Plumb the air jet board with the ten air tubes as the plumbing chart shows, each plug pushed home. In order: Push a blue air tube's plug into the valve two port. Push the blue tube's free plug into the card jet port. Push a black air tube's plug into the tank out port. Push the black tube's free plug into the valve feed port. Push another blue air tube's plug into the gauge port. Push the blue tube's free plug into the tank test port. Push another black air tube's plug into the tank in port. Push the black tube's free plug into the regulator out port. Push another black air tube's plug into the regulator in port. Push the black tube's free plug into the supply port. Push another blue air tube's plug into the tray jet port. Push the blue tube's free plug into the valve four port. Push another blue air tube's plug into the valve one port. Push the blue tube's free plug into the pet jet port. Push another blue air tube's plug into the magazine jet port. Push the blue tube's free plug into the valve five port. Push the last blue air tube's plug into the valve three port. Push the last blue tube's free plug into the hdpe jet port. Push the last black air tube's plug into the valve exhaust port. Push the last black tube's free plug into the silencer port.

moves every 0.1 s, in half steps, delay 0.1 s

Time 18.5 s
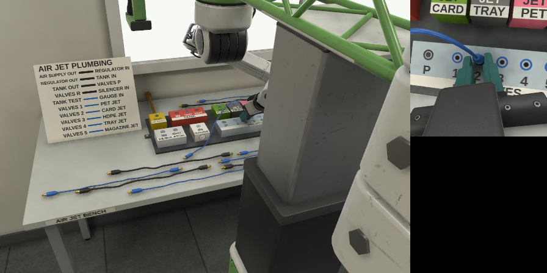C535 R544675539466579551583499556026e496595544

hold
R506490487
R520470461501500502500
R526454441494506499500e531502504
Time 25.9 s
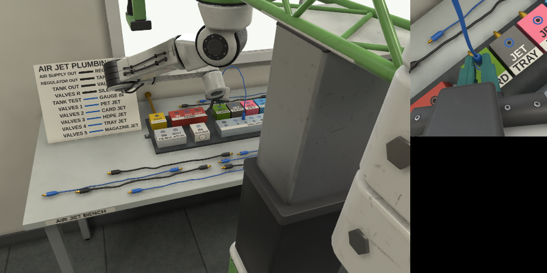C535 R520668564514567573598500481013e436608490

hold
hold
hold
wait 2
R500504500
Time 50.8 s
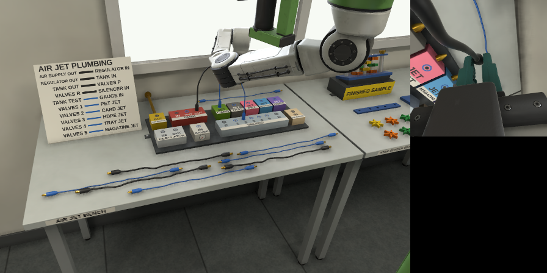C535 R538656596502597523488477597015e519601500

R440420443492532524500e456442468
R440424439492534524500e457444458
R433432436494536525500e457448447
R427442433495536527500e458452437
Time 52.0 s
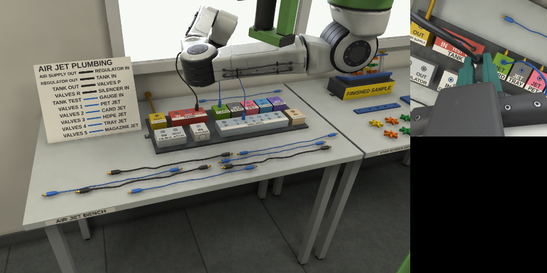C535 R500631551467587536567494574015e500584446

R567546441507526515500e517534426
R565570449506518510500e522546441
R555586460504512507500e525556453
R546590468503510505500e527558460
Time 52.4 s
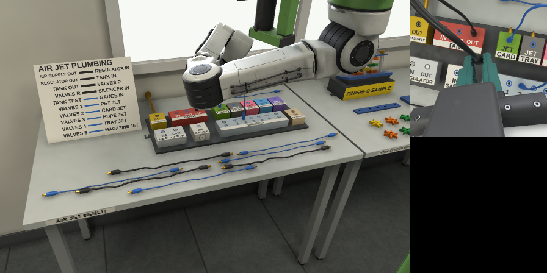C535 R514642539466581547579498561015e505594432

R538592474503510505500e529554467
R536590478503508505500e528552470
R525578484e523544481
R517560489501502502500
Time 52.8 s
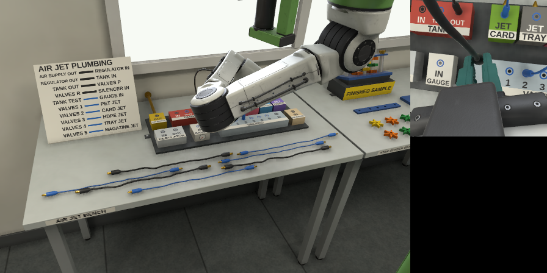C535 R522662533466579551583500556015e511605426

R508534495500502500500
hold
hold
hold
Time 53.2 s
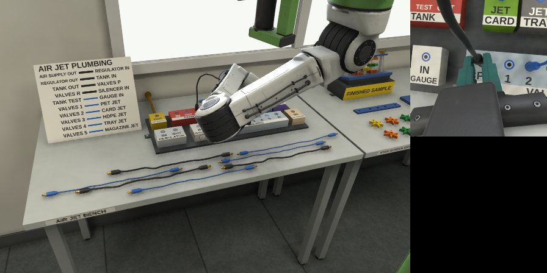C535 R523668533466579552584500555015e512607426

hold
R500500500
R500504500
R501510502
R501512502
R500512500
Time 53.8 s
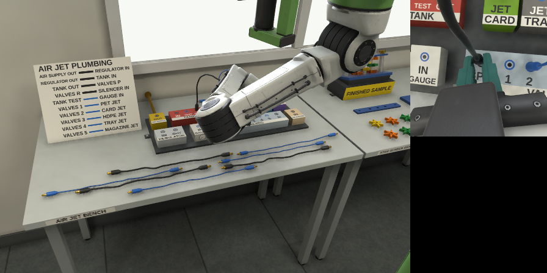C535 R523669533466579552584500555015e513608426

R500512500
R500512500
R502512499
R502514499
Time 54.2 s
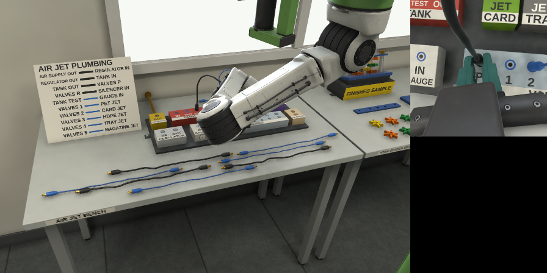C535 R523672533466579552584500555015e513609426

R500516500
R500514500
R500516500
R500518500
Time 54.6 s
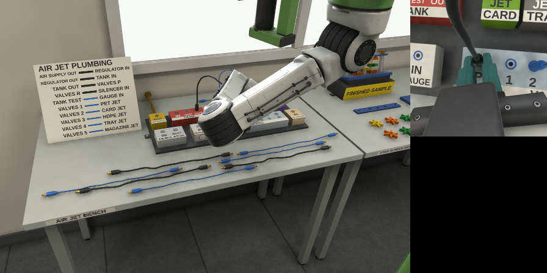C535 R523673533466578552584500555015e514610425

R500518500
R499516498
R499520498497500499500
R500500500500500500500
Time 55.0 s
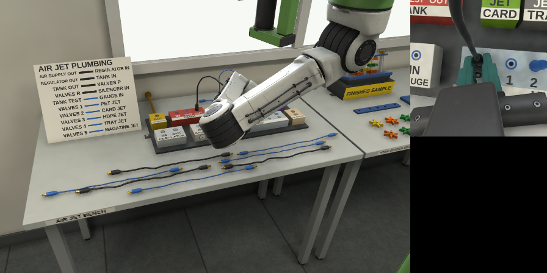C535 R524674533466577553584500555016e515611425

R500498500497500499500
hold
hold
hold
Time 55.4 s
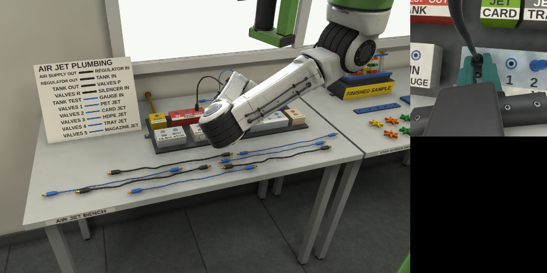C535 R524674533466578552584500555015e514611425

hold
R500498500497498499500
hold
R502498499500500500500
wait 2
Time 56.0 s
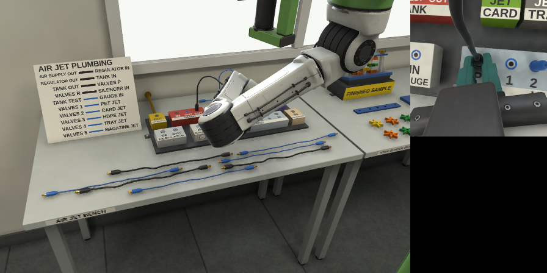C535 R524674533466579552584500555015e514611426

R502498499500500500514
R502498499500500500508
hold
hold
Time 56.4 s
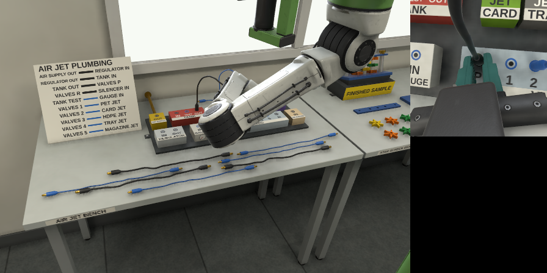C535 R524674533466578552584500555023e514611426

R501496497
R513486483
R525472465
R531454455496498498500
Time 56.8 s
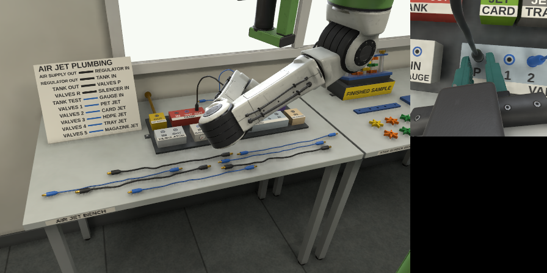C535 R526671529466578552584500555023e515610422

R531438455492494495500
R523424464489488493500e483470503
R515418479486486490500e476470525
R512434481486486490500e478476528
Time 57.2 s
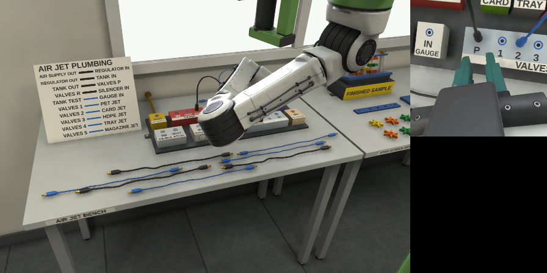C535 R531656522467583544580500560023e512604422

R514456477487486491500
R511478484491492494500
R506492494
hold
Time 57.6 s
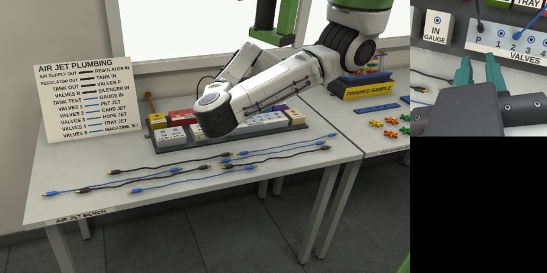C535 R533650518468587537576500565023e510602424

R500500500
hold
B501502501
B503508504
B507516509
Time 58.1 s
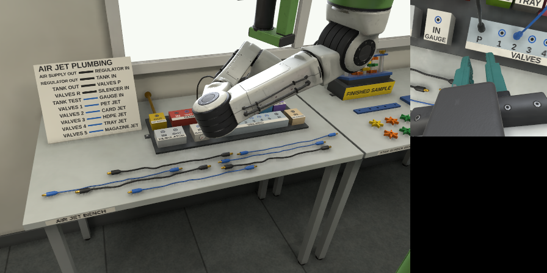C535 R531650517468587536576500566023e509602423

B511524514
B514531518
B516538522
B519545526
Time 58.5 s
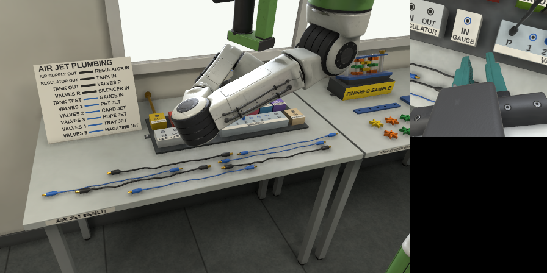C535 R510650507466587535572500570023e493602412

B522552529
B524556532
B525559534
B526562535
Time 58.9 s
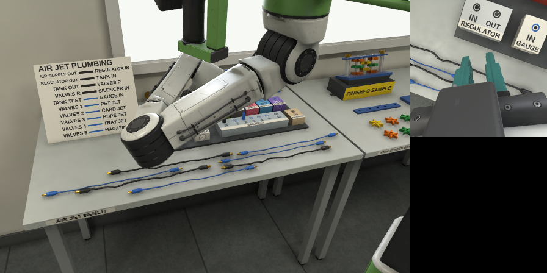C535 R475650485463587531565500576023e467602389

B526564536
B526564536
B526562535
B525559534
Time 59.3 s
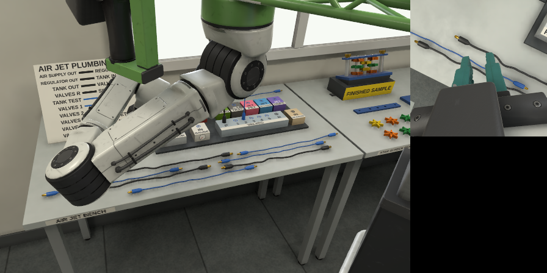C535 R437650456460587527556500583023e440602360

B523556532
B521551529
B520545526
B517539522
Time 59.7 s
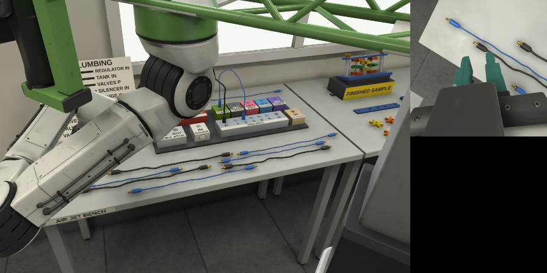C535 R409650430458587523549500587023e420602334

B514532518
B511524514
B507516509
B503508504
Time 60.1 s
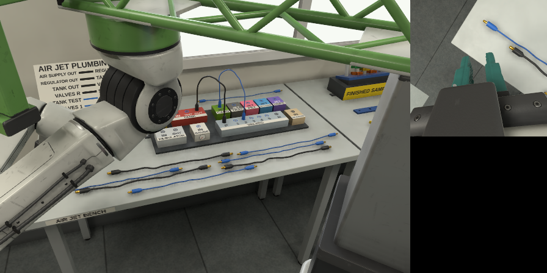C535 R395650416457587522545500589023e411602321

hold
hold
hold
hold
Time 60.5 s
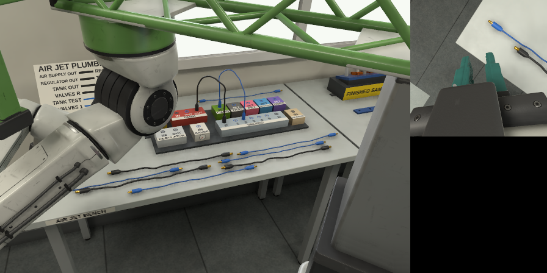C535 R395650415456587521545500590023e411602320

hold
R521508515494492487500
R545514533487484473505
R569514553484478463500e434530617
R586508561482474457500e421500633
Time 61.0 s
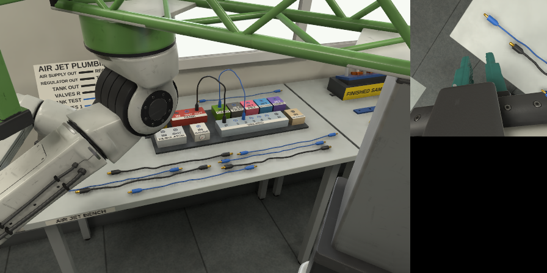C535 R401652420467593514538500593023e403607334

R595504568484472453500e427480636
R597504571486472452503e446482624
R603506570491472451500e469496607
R607510568492472450500e489518587
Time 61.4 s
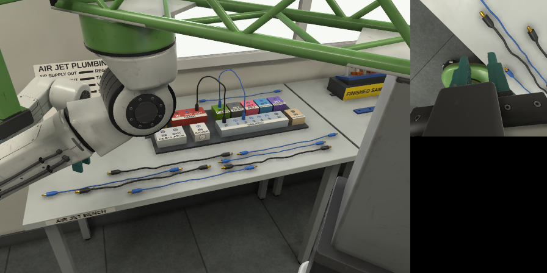C535 R421653435498600500519501598028e391605361

R608514566496472448500e514550567
R607518568498472449500e534576550
R604526567501472450500e549588533
R600532565503472448503e561592518
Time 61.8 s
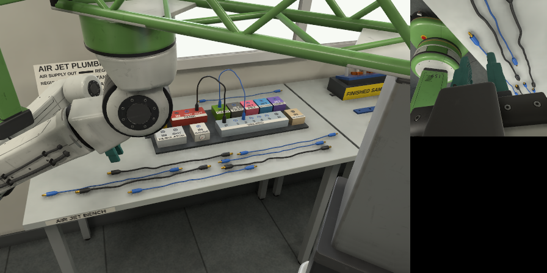C535 R443657449534594500498501600026e396618373

R597542559506472449500e574594501
R591554554510472451500e584594487
R584564551513474456500
R579568547511476462500
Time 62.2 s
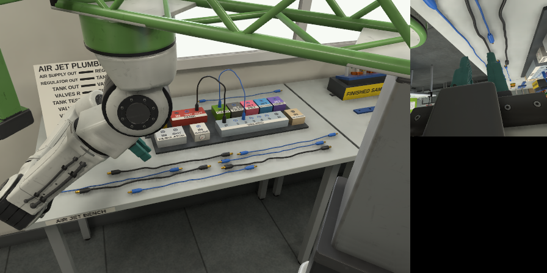C535 R462667461564576512479501598029e413637372

R566562537510482470500
R548552527507488481500
R526530514504492491500
hold
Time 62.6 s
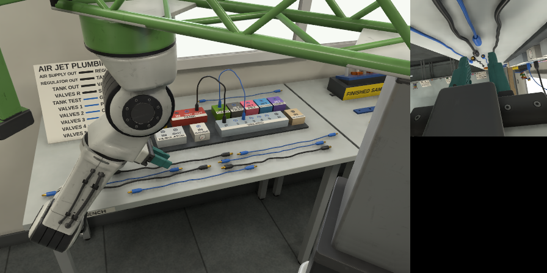C535 R475679468575562524469501595029e426646371

hold
hold
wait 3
R497500499
hold
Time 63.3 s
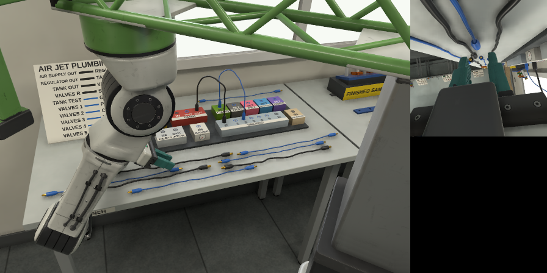C535 R475679468575562525468501595029e426646370

R499500498
hold
hold
hold
R508512502501500502492
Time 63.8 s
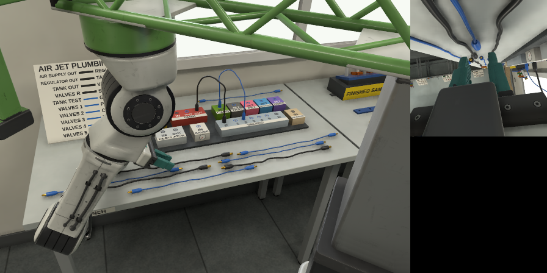C535 R475679468575562525468501595029e426646370

R517524504
R519528504
R517524504
R509514504
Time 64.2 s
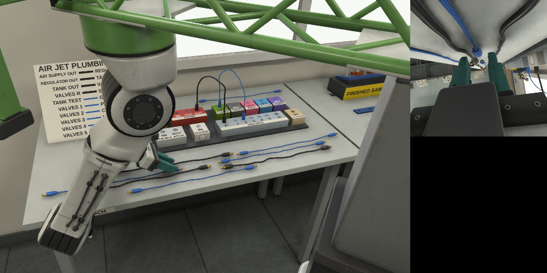C535 R478684468574562525468500595029e429648371

R503506501500500500475
hold
hold
R499506503501500502500
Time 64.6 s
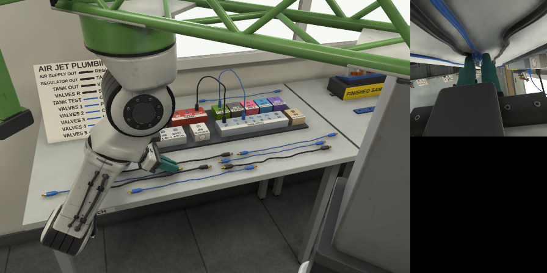C535 R479685468575561525468501595013e429648371

R502502503
R513482509499504510500
R527458516497510521500
R538448523492516529500e475486580
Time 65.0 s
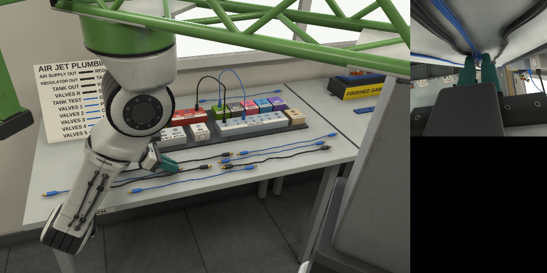C535 R480682470573565523470500595013e426647376

R544450529493518533500
R551454532492518536500
R554458532493518538500
R555464531496518538500
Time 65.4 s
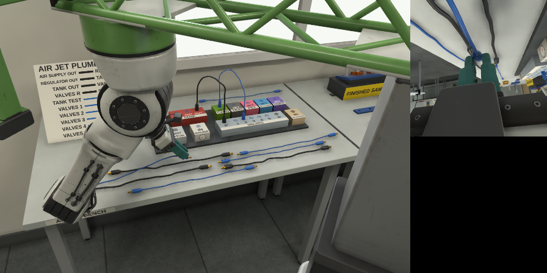C535 R490672476556582510483501598013e421641401

R560470535498520542500
R562476541497522544500e528424660
R557482549499524548500e548414659
R537486562503528553500e564408646
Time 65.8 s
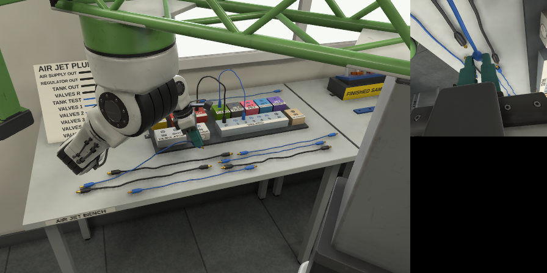C535 R502666484529596500498501600013e426625433

R515490573505530556500e576408627
R499494581508528554500e578412605
R490498582511528555500
R485498585514528555500
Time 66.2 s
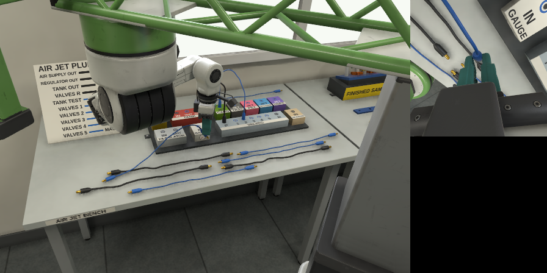C535 R504665500490599502518500598013e442607457

R483496586516528556500
R482498584520530554500
R482504576521528548500
R483520556515520535500e552482515
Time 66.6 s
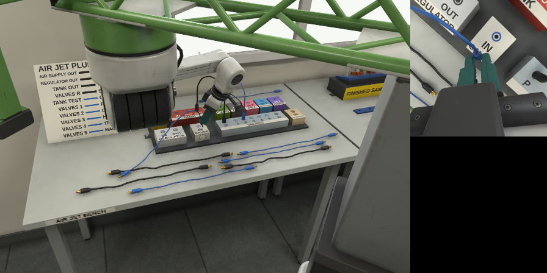C535 R501664517454587518538500593013e459597466

R485528533511512521500
R491520515
R497508502501502502500
hold
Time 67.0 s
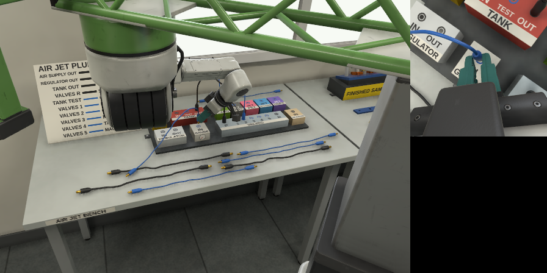C535 R499668524445579528545500590013e463596466

hold
hold
R498502501
R498504504
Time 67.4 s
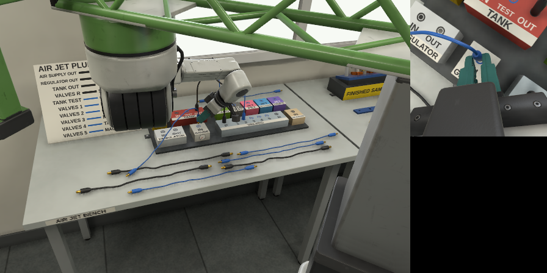C535 R499668524445579528545500589013e463597466

R498508504
R498510501
R498510501
R498510501
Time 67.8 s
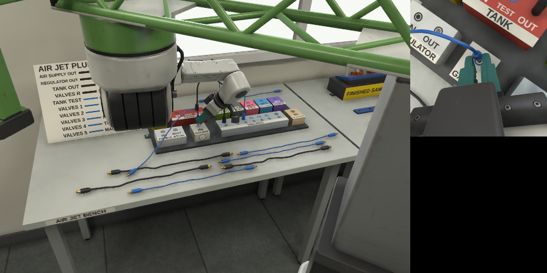C535 R498670524445579527545500589013e464598466

R500512500
R500512500
R500518500
R497524499
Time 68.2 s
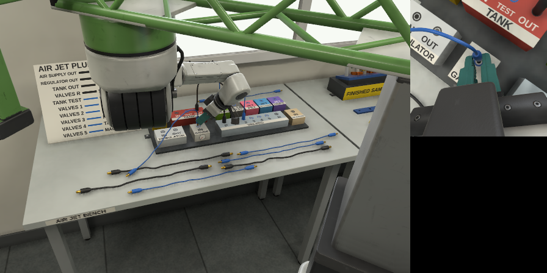C535 R498671525444578528544500590013e465598466

R499526498
R500498500499500498500
hold
hold
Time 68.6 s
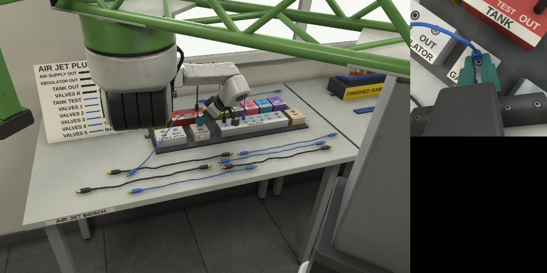C535 R498671525444578528545500590013e465599466

R499500498
hold
hold
R499498498499500498500
hold
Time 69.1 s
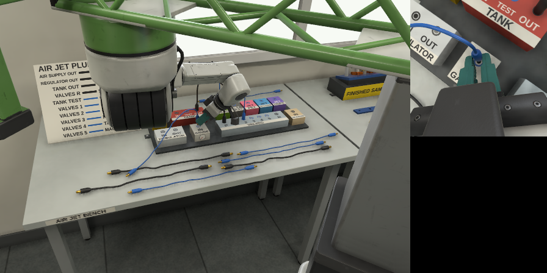C535 R498671525444579527544500590013e464599466

R499498498
hold
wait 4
R501498502
hold
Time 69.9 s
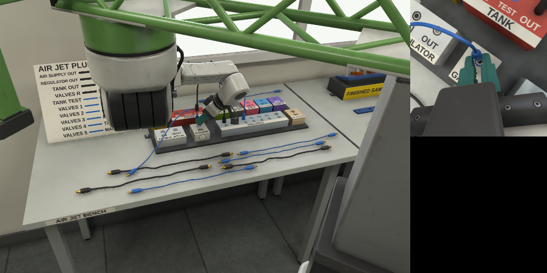C535 R498671525445579527544500590013e464599466

hold
R502500499
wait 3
R500496500
R502492499
R505492497
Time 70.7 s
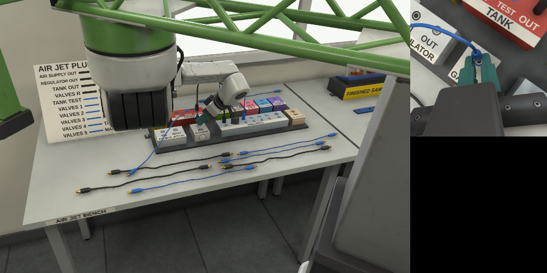C535 R498671525445579527544500590013e464598466

R507498493
R509500492
R509500492
R508498495
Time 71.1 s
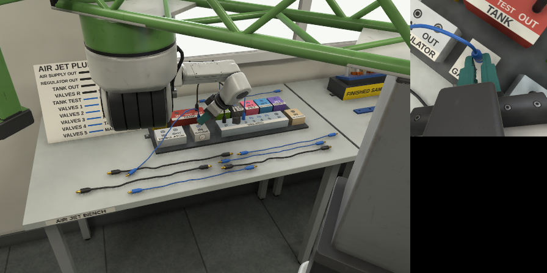C535 R500670523445579527544500590013e464599466

hold
R502502499
R500506500
R500508500
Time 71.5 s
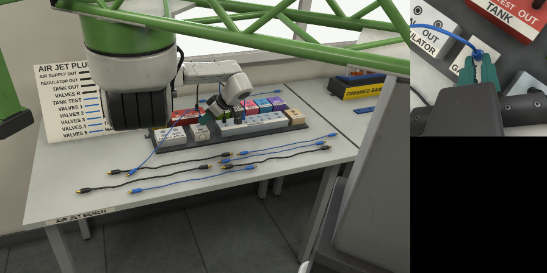C535 R501671523445579527544500590013e465599466

R500510500
R500512500
R499512498
R499512498
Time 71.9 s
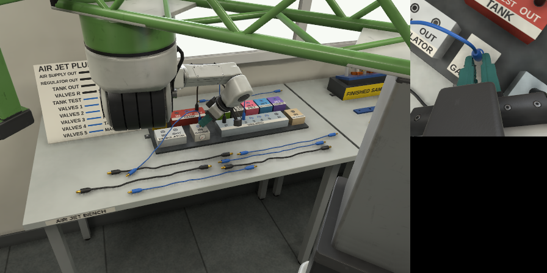C535 R500672523444579527544500590013e466600465

R499516498
R501520497
R500500500500500500500
R502496499499500498500
